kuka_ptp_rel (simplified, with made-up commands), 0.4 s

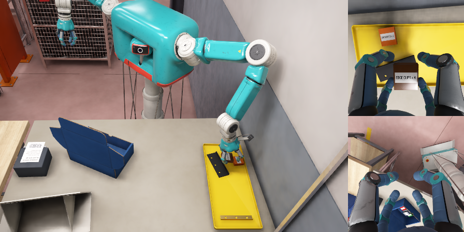R joints 53 103 -39 141 103 -83 -63, 296 -355 328, 13 0 -99, -49 87 -7, 39, tips 0 -26 123, 27 0 123, 0 26 123, -26 0 123. L joints 52 120 -111 119 -105 44 106, 109 634 119, -19 21 -96, 3 98 20, 60, tips 0 35 123, 35 0 123, 0 -38 124, -39 0 124. Torso joints 596. Base. Camera 858 902 1061, -55 -46 -70, -69 72 7

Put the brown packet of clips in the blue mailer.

R: GRIP(39.0)
L: PTP_REL {A1 3.30, A2 -7.78, A3 7.18, A4 8.92, A5 -4.78, A6 12.27, A7 14.48}
L: GRIP(45.1)
L: SET_middle({middle_x 0.0, middle_y 2.5, middle_z -1.5})
L: SET_ring({ring_x 2.3, ring_y 0.0, ring_z -1.0})
